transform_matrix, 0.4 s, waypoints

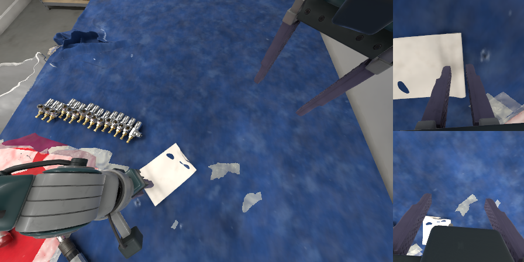R 345 53 1052, 0 0 -100, 0 -100 0, 80. L 22 123 850, 0 0 -100, -100 3 0, 22. Camera 137 42 1239, 24 27 -93, 75 -66 0
right matrix: 1.000 0.000 0.000 0.345 0.000 -1.000 -0.001 0.053 0.000 0.001 -1.000 1.052; gripper: 0.080
left matrix: -0.031 -1.000 -0.003 0.022 -1.000 0.031 0.001 0.123 -0.001 0.003 -1.000 0.850; gripper: 0.022

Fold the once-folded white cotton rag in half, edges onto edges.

right matrix: 1.000 0.000 0.000 0.345 0.000 -1.000 0.000 0.053 0.000 0.000 -1.000 1.052
left matrix: -0.030 -1.000 -0.003 0.023 -1.000 0.030 0.000 0.124 0.000 0.003 -1.000 0.832
